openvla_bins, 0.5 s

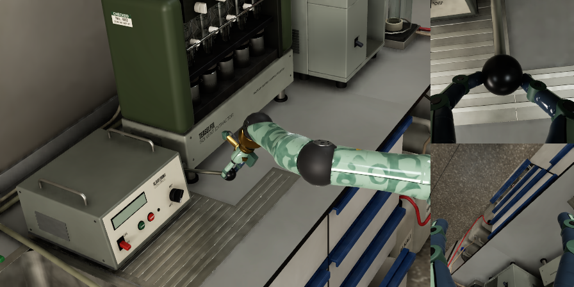R 510 -234 1513, 9 84 53, -98 17 -12, 83, tips 0 -50 96, 0 49 97. L 37 69 1701, -34 61 72, 68 -37 63, 25, tips 0 18 96, 0 -18 96. Camera 1954, -8 -84 -53

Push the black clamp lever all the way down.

128 128 128 128 128 128 255 128 128 128 128 128 128 134 159 146 122 121 130 31 128 125 125 128 132 123
